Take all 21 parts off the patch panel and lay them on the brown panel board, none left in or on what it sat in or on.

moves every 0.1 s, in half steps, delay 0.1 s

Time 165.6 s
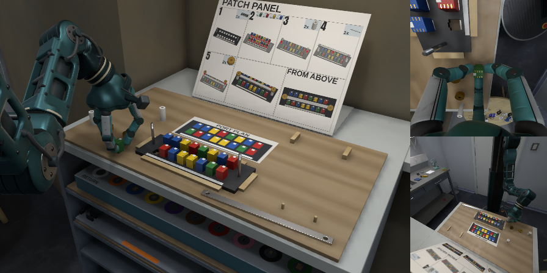C531 R452609425500600500410500456021t500480652i518510652m487508650e436574355

Ri502501500m498501500
Rt500498500i502501500m495503501
Rt500498500m495503502
R500496500t500498501i502501501m495503503
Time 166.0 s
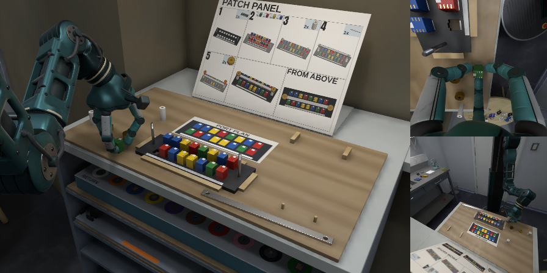C531 R452609425500600500410500456028t500477652i520512652m483510650e436575355

R500484500
R504468499m498501501
R518448496
R539438492
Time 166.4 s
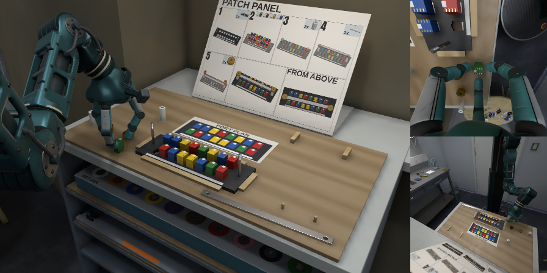C531 R452604425500600500410500456033t500475653i522512653m479512653e436574356

R568454484
R591480477
R597506476m499500500
R586526480
